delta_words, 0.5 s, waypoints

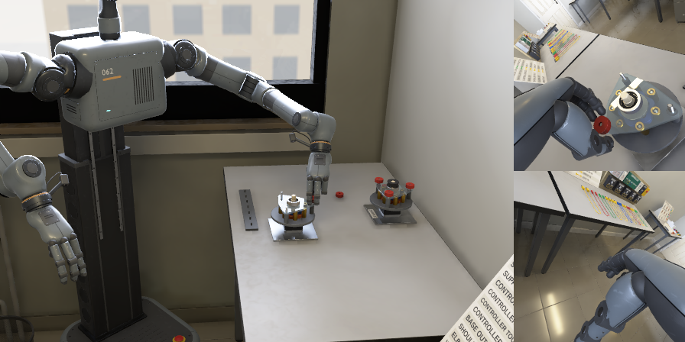R -430 725 1123, 0 100 0, 71 0 -71, 96, tips 17 -13 122, 29 106 123, 6 107 125, -18 107 121. L 181 769 1571, 0 100 1, 9 -1 100, 34, tips 17 -21 123, 26 -72 125, 6 -72 124, -13 -40 66. Base. Camera 883, 1 40 92, 100 -1 0

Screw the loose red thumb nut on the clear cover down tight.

R right 0t500500500i500500500 L left 1 up 1 near 2 tipnear 1 ccw 57 close 4t500497500i500502500m500502500r500500501 B500500500
